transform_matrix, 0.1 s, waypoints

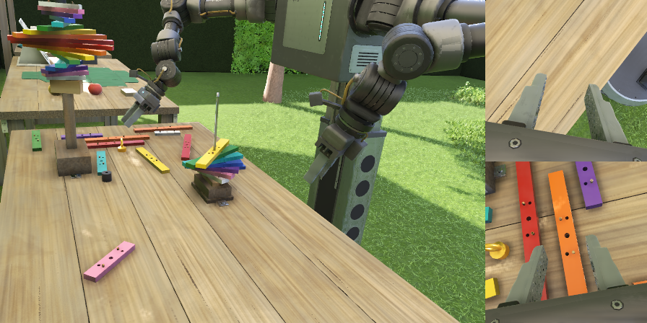R 586 -286 64, 67 1 -75, 1 -100 0, 42. L 333 394 133, 19 -37 -91, -89 -45 0, 42. Base. Camera 817 972 427, -44 -82 -36, -89 44 9
right matrix: 0.746 0.006 0.666 0.586 0.003 -1.000 0.005 -0.286 0.666 -0.002 -0.746 0.064; gripper: 0.042
left matrix: 0.411 -0.891 0.194 0.333 -0.810 -0.454 -0.371 0.394 0.419 -0.005 -0.908 0.133; gripper: 0.042
base: 0.000 0.000 0.000

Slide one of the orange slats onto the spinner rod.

right matrix: 0.745 0.013 0.667 0.587 0.008 -1.000 0.011 -0.286 0.667 -0.003 -0.745 0.050
left matrix: 0.410 -0.893 0.187 0.334 -0.811 -0.451 -0.374 0.395 0.418 0.002 -0.908 0.134
